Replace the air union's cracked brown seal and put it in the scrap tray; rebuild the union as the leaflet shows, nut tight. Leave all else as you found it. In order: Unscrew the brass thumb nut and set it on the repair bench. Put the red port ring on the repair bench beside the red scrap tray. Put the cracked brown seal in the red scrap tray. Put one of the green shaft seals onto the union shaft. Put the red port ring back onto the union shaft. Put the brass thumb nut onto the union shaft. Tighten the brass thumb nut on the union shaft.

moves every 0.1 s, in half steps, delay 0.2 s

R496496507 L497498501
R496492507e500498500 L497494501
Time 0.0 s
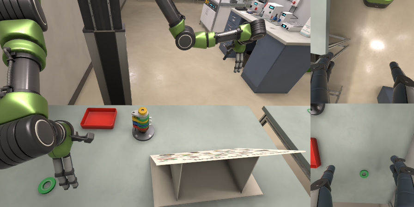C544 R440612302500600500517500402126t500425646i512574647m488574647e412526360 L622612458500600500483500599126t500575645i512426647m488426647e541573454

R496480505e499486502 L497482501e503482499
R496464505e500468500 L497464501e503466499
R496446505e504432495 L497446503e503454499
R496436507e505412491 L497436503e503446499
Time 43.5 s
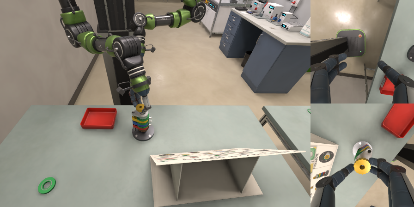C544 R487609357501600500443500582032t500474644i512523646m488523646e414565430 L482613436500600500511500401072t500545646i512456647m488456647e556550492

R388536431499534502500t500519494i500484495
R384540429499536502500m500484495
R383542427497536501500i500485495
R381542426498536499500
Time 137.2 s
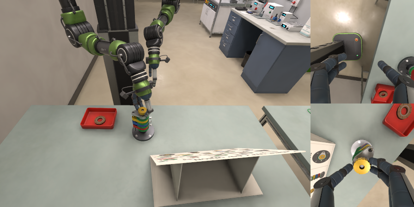C544 R490615359500600500440500580037t500469645i512524647m488524647e414565430 L501621425499600500511500401073t500546646i512456646m488455647e526548522

R499500502500612500500t500527490i500478492m500479492
R500498500500636500500t500527489i500478492m500478492
R500498500499646502500t500528488i500477491m500478491
R500498500497650501500t500528489
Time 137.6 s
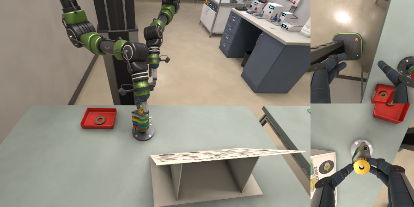C544 R490615359501600501487499599031t500473644i512521646m488521646e419564428 L501621425499600500511500401073t500546646i512456646m488455647e526548522

R498498499497652501500
R498498499497654501500
R498498499499628504500t500514496i500488497m500488497
R496498499500580504500t500500499i500499500m500499500
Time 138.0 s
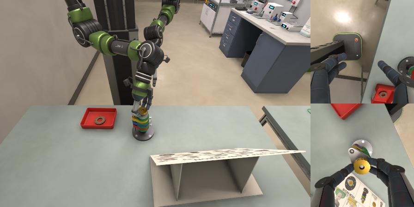C544 R490615359502600501557499582030t500474644i512521646m488521646e427561424 L501621425499600500511500401073t500546646i512456646m488455647e526548522

R496498499501512503500t500499500i500501500m500501500
R496498499500442500500t500498500i500503500m500502500
R496498500500392500500
R495498502498364499500t500499500m500501500
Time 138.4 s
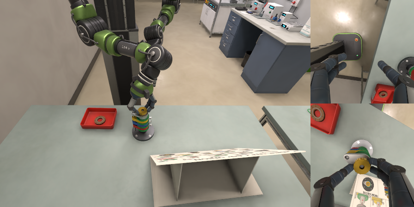C544 R490615358501600500580499560035t500471644i512524646m488523646e433558419 L501621425499600500511500401073t500546646i512456646m488455647e526548522

R495498502497354501500
R495498502496350499500t500502500
R496498500496350499500
R496498499497352497500
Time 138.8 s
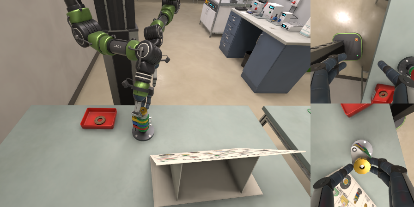C544 R490615359500600502513498599037t500471644i512525646m488524646e422563426 L501621425499600500511500401073t500546646i512456646m488455647e526548522

R499498497497376497500t500497501i500496500m500496500
R499498497497422497500
Rm500501500
Rt500510498i500494498m500493498
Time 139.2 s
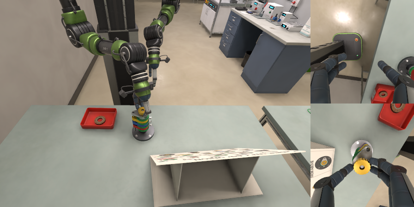C544 R490615359500600501445499583037t500469645i512523646m488524647e415565430 L501621425499600500511500401073t500546646i512456646m488455647e526548522

R498498499501518498500t500522494i500485495m500484495
R500498500501562498500t500530488i500478491m500476491
R499498502500604500500t500527489m500476491
R499498502500632500500t500527489i500477492m500475491
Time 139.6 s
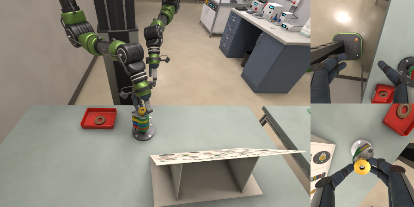C544 R490615359500600500445500584031t500474644i512522646m488523646e414565430 L501621425499600500511500401073t500546646i512456646m488455647e526548522

R499498502498646499500m500475490
R504498501498652499500i500479492m500474490
R509496499497654501500i500484493m500473489
R512496496497654501500i500485493m500474490
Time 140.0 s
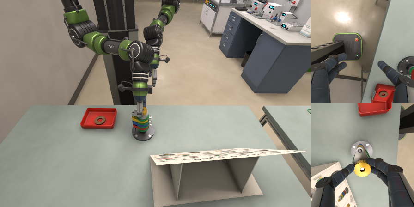C544 R488616359501600502524498597027t500475644i512514645m488524647e422563426 L500621425499600500511500401073t500546646i512456646m488455647e526548522

R516494491497636503500t500515495i500494497m500483495
R518494488497592503500t500501500i500504501m500495499
R517494485497532501500t500495501i500509503m500499500
R516494483498458499500t500494501i500512503m500499500
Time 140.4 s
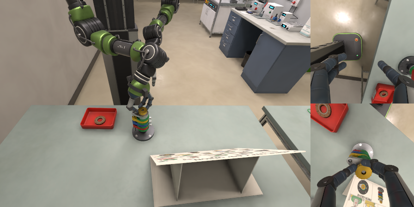C544 R487616361500600501583499555020t500479643i512504641m488528647e432558420 L500621425499600500511500401073t500546646i512456646m488455647e526548522

R516496483499402497500t500494500i500514503m500501500
R516494483499368497500t500496500
R517494485497356497500t500499500i500513504
R517496490497350497500t500501500i500512504
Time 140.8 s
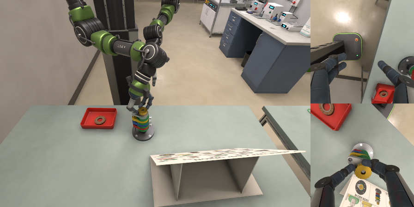C544 R487616360500600502557499582030t500473643i512510642m488529647e428561423 L500621425499600500511500401073t500546646i512456646m488455647e526548522

R513498494496350499500t500502500i500508502
R503498499496352499500t500503500
R498498499495368496500t500497502i500504501m500495500
R494496500495412496500i500502501
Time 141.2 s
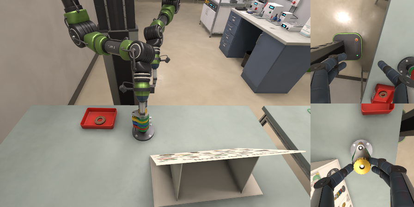C544 R490615359499600502475498597038t500473644i512525646m488529647e418564428 L501621424499600500511500401073t500546646i512456646m488455647e526548522

Rm500495500
Rm500495500
R498500499501506498500t500503500i500498500m500498500
R500500500500530500500t500515496i500488497m500490497
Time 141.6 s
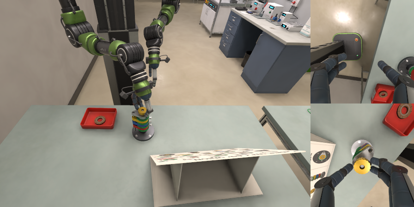C544 R490615359500600500441500581040t500469646i512527647m488525647e415565430 L501621425499600500511500401073t500546646i512456646m488455647e526548522

R499500502500554500500t500526490i500480493m500481493
R499500502500570500500i500482494m500480493
R499498502500572500500t500520492i500485495m500482493
R499498502498552499500t500523491i500484494m500479492
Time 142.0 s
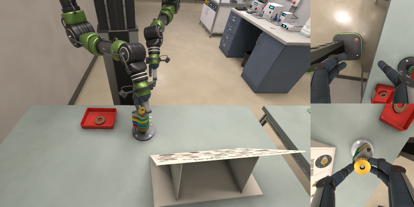C544 R490615359500600500461500592031t500475644i512522645m488523646e416565430 L501621425499600500511500401073t500546646i512456646m488455647e526548522

Rt500525490i500482494m500476491
Rt500525490i500483494
Ri500484494m500475490
hold
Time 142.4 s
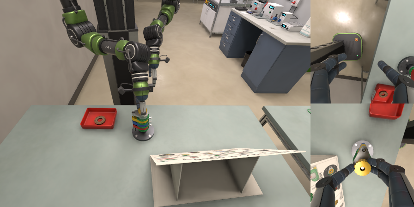C544 R489615358500600500481500598030t500475644i512520645m488524646e417564429 L501621425499600500511500401073t500546646i512456646m488455647e526548522

R504496501501504498500
R506498502501522498500
R506498502501548498500
R506498502500568500500
R507496503500580500500
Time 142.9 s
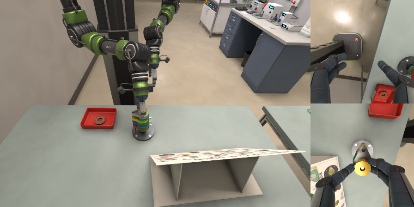C544 R489615358500600500486500599030t500475644i512519645m488524646e418564429 L501621425499600500511500401073t500546646i512456646m488455647e526548522

R510496502498566499500i500488496m500473490
R513496499498542499500t500524490i500488495m500476492
Rt500526489i500486495m500473491
hold
